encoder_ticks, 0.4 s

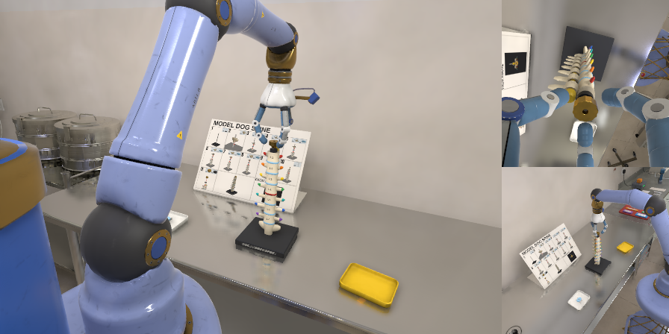R joints 20 25 -3 75 1 80 -168, 524 -184 310, 0 0 -100, -82 57 0, 41, tips 0 -28 146, 24 14 147, -26 15 146. Torso joints 530. Base. Camera -270 -190 525, 93 8 -35, 10 -99 4
2271,2331,2014,2901,2062,2962,141,41,0,-28,146,24,14,147,-26,15,146,530,0,0,2048

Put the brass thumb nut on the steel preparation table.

2268,2331,2010,2904,2064,2958,165,44,0,-30,147,26,15,147,-26,15,146,530,0,0,2048
